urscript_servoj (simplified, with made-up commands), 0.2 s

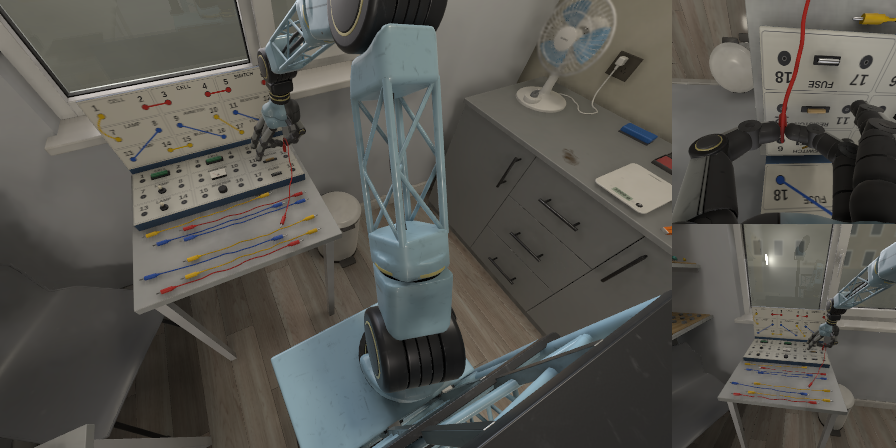R joints 17 33 19 93 -10 48 -83, 801 -33 86, 14 5 -99, 5 100 6, 4, tips 0 -16 159, 30 96 176, 0 11 161, -30 96 176. Torso joints 328. Base. Camera 7 169 691, 53 -27 -80, -46 -89 0
servoj([0.2998, 0.5822, 0.3295, 1.6176, -0.1688, 0.8381, -1.4477])
rq_move(249)
set_thumb([0.000, -0.016, 0.159])
set_index([0.030, 0.096, 0.176])
set_middle([0.000, 0.011, 0.161])
set_ring([-0.030, 0.096, 0.176])
set_torso([0.328])
set_base([0.000, 0.000, 0.0000])

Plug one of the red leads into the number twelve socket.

servoj([0.2998, 0.5820, 0.3284, 1.6228, -0.1710, 0.8257, -1.4468])
rq_move(255)
set_thumb([0.000, -0.008, 0.154])
set_index([0.030, 0.095, 0.176])
set_middle([0.000, -0.001, 0.154])
set_ring([-0.030, 0.095, 0.176])
